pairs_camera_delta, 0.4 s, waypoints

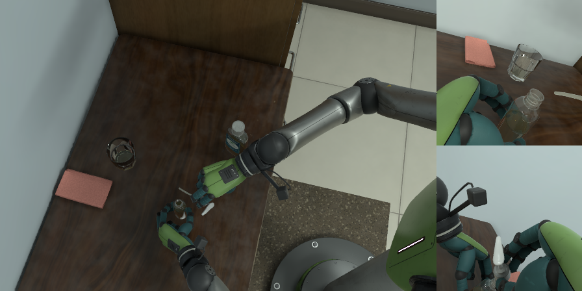R -35 134 1182, -47 44 76, -75 27 -61, 15, tips 15 31 124, 23 63 125, 6 60 125, -10 43 56, -22 41 51. L -106 177 1304, 18 -59 79, 98 21 -6, 31, tips 15 -23 124, 24 -69 125, 6 -69 125, -10 -43 56, -22 -42 51. Camera 1338, 2 -40 -92

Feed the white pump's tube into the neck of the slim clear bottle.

R: position x=+24 y=-18 z=-34 rotation rx=-21.5 ry=+11.9 rz=+16.2 grip=-15 thumb thumb_x=+1 thumb_y=+11 thumb_z=-3 index index_x=-1 index_y=-7 index_z=-2 middle middle_x=+0 middle_y=-4 middle_z=-2 ring ring_x=+0 ring_y=+0 ring_z=+0 little little_x=+1 little_y=-1 little_z=+1 | L: position x=+87 y=+2 z=+2 rotation rx=+0.0 ry=+3.0 rz=+6.0 grip=-15 thumb thumb_x=+1 thumb_y=-11 thumb_z=-2 index index_x=-1 index_y=+6 index_z=-1 middle middle_x=+0 middle_y=+5 middle_z=-1 ring ring_x=+0 ring_y=+0 ring_z=+0 little little_x=+0 little_y=+0 little_z=+0
